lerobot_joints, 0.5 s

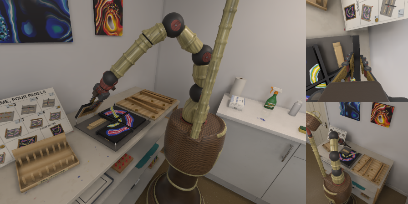R joints -38 11 34 94 -68 24 13, 623 335 1036, 61 0 -79, 79 -9 61, 17. Torso joints 265. Base. Camera -106 883 1515, 41 -79 -45, -86 -51 10
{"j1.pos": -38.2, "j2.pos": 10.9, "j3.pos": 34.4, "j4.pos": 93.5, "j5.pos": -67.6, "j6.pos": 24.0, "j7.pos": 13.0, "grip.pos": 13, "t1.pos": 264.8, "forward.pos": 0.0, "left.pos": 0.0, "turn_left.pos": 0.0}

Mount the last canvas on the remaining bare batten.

{"j1.pos": -37.5, "j2.pos": 9.2, "j3.pos": 40.5, "j4.pos": 91.6, "j5.pos": -78.4, "j6.pos": 23.1, "j7.pos": 18.9, "grip.pos": 7, "t1.pos": 264.9, "forward.pos": 0.0, "left.pos": -0.1, "turn_left.pos": 0.0}
